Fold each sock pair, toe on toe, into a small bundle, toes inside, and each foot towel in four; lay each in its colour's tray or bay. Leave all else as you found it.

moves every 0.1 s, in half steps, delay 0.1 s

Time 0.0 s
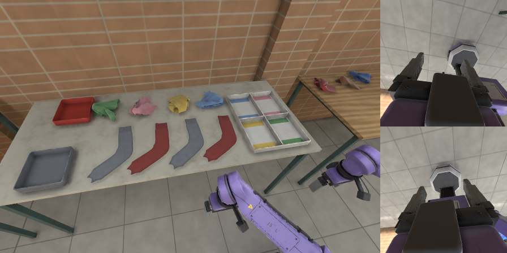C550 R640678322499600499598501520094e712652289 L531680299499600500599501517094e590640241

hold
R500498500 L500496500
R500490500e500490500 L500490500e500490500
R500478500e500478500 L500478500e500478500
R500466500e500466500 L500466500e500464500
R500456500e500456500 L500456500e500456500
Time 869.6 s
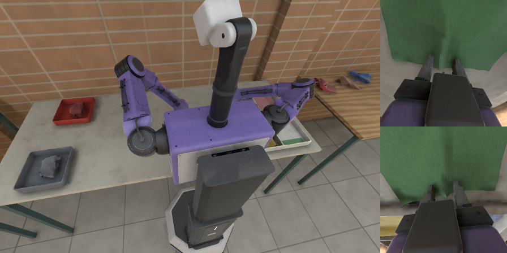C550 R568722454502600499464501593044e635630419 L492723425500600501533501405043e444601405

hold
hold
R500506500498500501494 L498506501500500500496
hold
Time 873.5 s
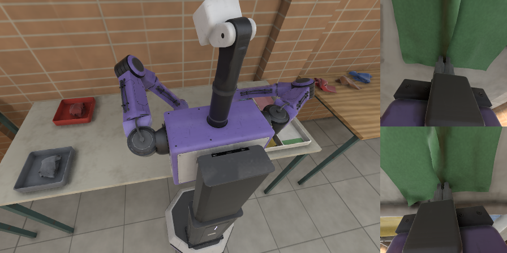C550 R568722453502600499464501593005e635630419 L492723425500600501533501405003e444601405

hold
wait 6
R500488500 L497484499
R498468501e509496490 L497466499e483480485
R497446503 L498446501e478470479
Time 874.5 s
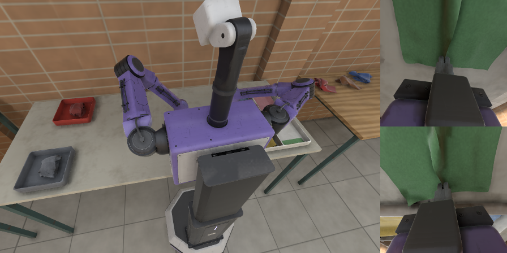C550 R568721453501600499464502593002e635630419 L492722425500600501533501405003e443601404

R496434502 L501436502e477466475
R497426499 L501428502e477462471
R497422499 L499424503e476462467
R497420499 L496422502e474462463
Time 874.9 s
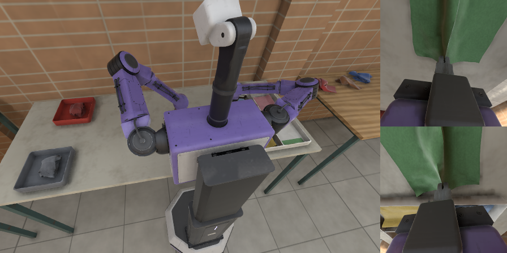C550 R567711454501600499464501593002e637628417 L492712425500600502533502406003e439595400

R498422501 L494424502e476464462
R496428502 L494430500e477470466
R494438502 L496440500e482476471
R495454504 L496454502e486482477
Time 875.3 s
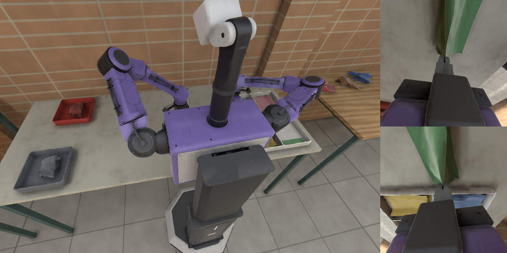C550 R567697454501600499464501593002e639624414 L491698426500600502533502405003e435588393

R493468505500500500500 L497468503e491488484
R492482508504502500500 L493482505503502501500e495492489
R489492509507504501500 L487490512508504503500e496494491
R483498518510506503500 L479496522510504504500
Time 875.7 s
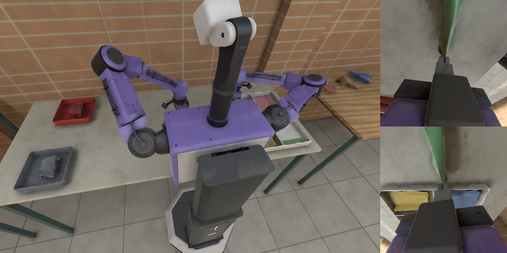C550 R566690455501600500464500593002e639622414 L490691426500600502532502405003e432585389

R476498525510506504500 L472498531510506504500
R468498533512506504500 L463498541510506504500
R462498539512506504500 L459496552512506504500
R459498543512506504500 L453496560512506504500
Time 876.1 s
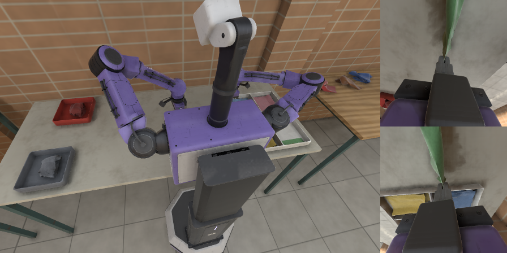C550 R562690458499600505467495594002e637621417 L486691431498600508529508405003e431586388

R458498545512506504500 L449496566512506504500
R455498549512506504500 L446496570512506504500e473520498
R453498549512506504500 L445496570512506504500
R451500548512506504500 L443496571512506504500
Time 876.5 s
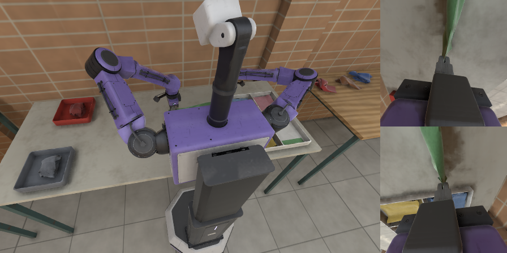C550 R554690467498599513472487595002e629619424 L476690443496599516525516404003e426589388

R450500547512506504500e459502532 L443498573512506504500
R451502544512506504500 L445500572512506504500
R455500542513506505500 L449502571512506504500
R458500539513506505500 L453500565512506504500e485524506
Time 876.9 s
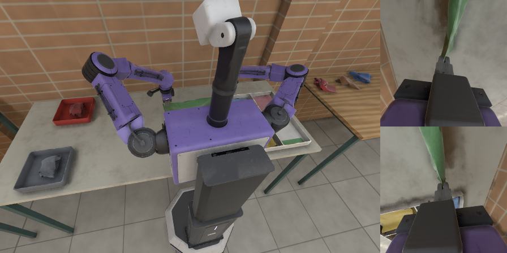C550 R546690474497598519475481595002e623619428 L467690455495598522522522405003e424591388

R461498538512506504500 L459498558512506504500e484522504
R468498533510506504500 L467498546512506504500
R476498525510504504500 L474498537512506504500
R485500515508502503500 L486500523
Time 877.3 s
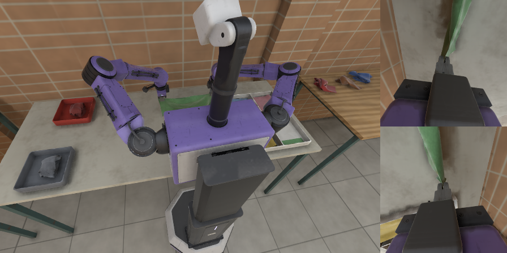C550 R539690481496597526479474594002e617619432 L460690465494596528518529406003e421595389

L494498511
hold
hold
R500500500
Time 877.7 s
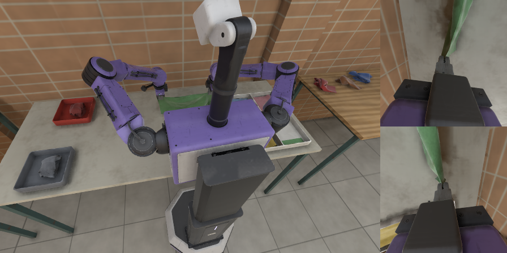C550 R537690483495596529480471593002e615619433 L458689468494595532516532407003e421596389

hold
R501500497 L499500498
R503500490502502499500 L501502491
R504500483503502501500 L502502484502500499500
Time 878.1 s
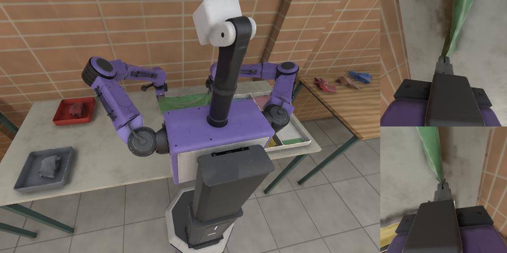C550 R537690483495596529480471593002e616619432 L458690468494595532516532407003e421596389

R506500478 L505502476
R506500474503500501500 L507502469503500501500
R509502470 L508504467503500501500
R508502467504500500500 L507504465503500501500
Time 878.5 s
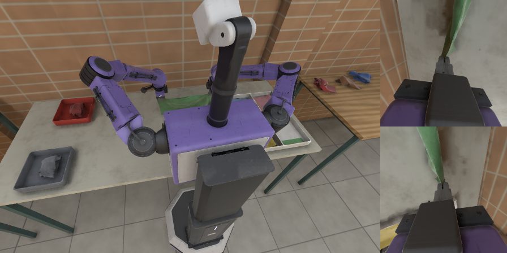C550 R538690479494595530481469593002e618618431 L459690464494594533516534407003e420594387

R508504467e520508490 L507506465503500501500
R505504465 L507506465503500501500
R505506465504500500500 L508510462504500500500e492492486
R506510463 L507512458507500501500e494492485
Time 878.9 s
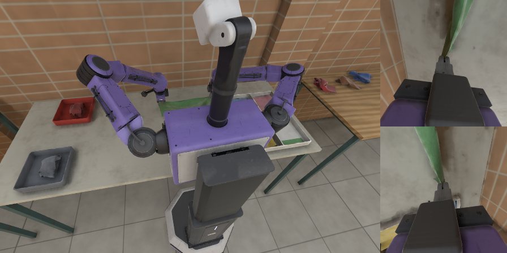C550 R539690474494595532481467593002e621619430 L460691458493594534516535408003e420592385

R507516460507500501500 L509516458507500501500e495494487
R507520458507500501500 L509520458507500501500
R509524459507500501500 L507522460507500501500
R510526461507500501500 L508524462507500501500
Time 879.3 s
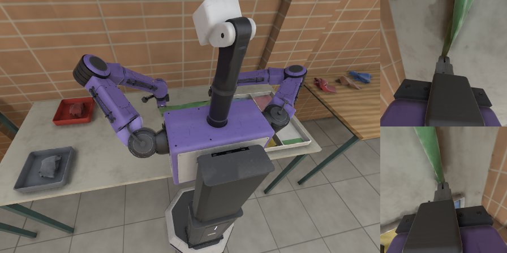C550 R541693467494593536481464591002e624620428 L461694451492592538515539409003e419591383

R510528461507500501500 L506530463507500501500
R510530461507500501500 L506534463507500501500
R507536460507500501500 L506538463
R506540463 L506538463505500502500
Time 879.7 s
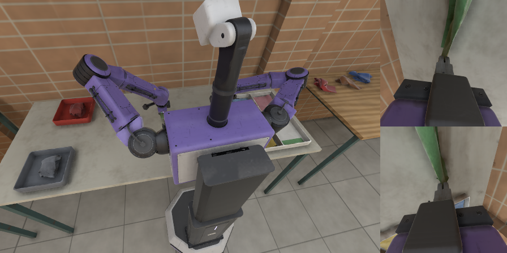C550 R542698460493592540481460590002e626622426 L462698445492590542515543411003e419591383

R504542464504500500500 L505538465505500502500
R504542468505500502500 L506538467507500501500
R503540471 L506536472e486534514
R502536473504500500500 L506536474
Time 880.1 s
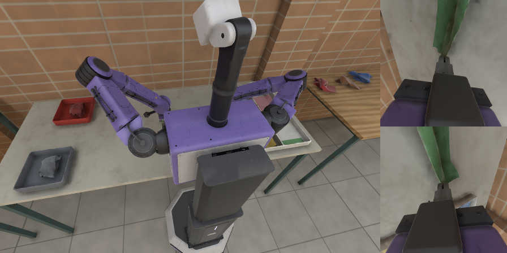C550 R543706453492590543482456588002e627626427 L464706438491589545515546413003e418596386

R503534475e495526504 L506536478
R503534477e499526503 L507536480502500499500
R506532478503500501500e501522502 L505534481503500501500
R507530480 L505530481
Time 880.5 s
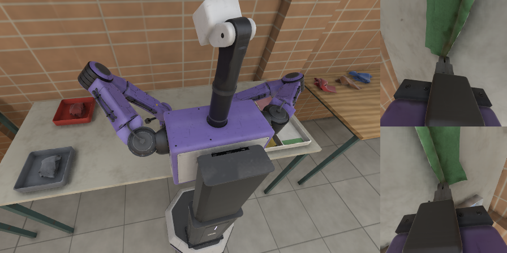C550 R544712449492589544482455587002e626630427 L465712434491588546515547413003e417602389

R505530481 L502528480
R504528483 L503526481
R503524486 L502522484
R504518488 L502520488
